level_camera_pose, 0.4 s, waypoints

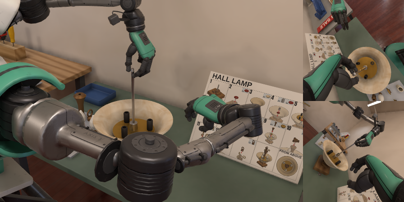R 139 512 826, -10 81 57, -62 -50 60, 28, tips 15 25 124, 24 68 125, 6 69 125, -10 40 66, -21 39 60. L -57 434 1016, -37 91 21, -79 -43 45, 14, tips 15 -32 124, 24 -61 125, 7 -61 126, -10 -41 66, -22 -39 59. Base. Camera 1504, 1 47 88, 100 -1 0
R535628456490581557438450560028t500500500i500500500m500500500r500500500l500500500 L486609504463591521421457545014t500500500i500500500m500500500r500500500l500500500 B500500500

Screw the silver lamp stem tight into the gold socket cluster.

R535628456489581557437450559028 L486608504460590485415457469014i500501500
